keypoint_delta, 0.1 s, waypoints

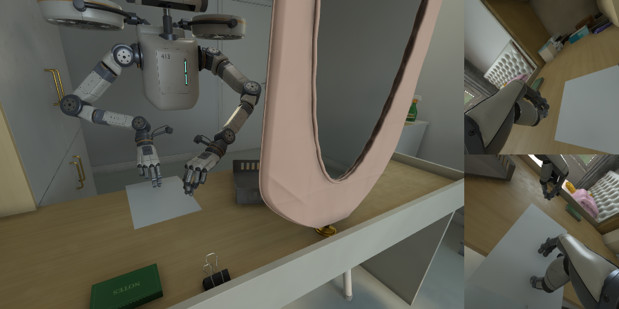R -292 407 762, 0 100 2, 45 2 -89, 52, tips 15 13 124, 24 80 125, 6 80 125, -10 40 66, -22 39 60. L -127 363 610, -21 92 -34, 48 40 78, 0, tips 15 -42 124, 24 -50 125, 6 -50 125, -10 -41 60, -21 -40 55. Camera 438, 1 36 93, 100 -2 0

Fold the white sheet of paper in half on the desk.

R498500504498500504502500496t500500500i500500500m500500500l500500500 L500506500502502504498498497t500496499i499503499m500502499r500501500l501501500
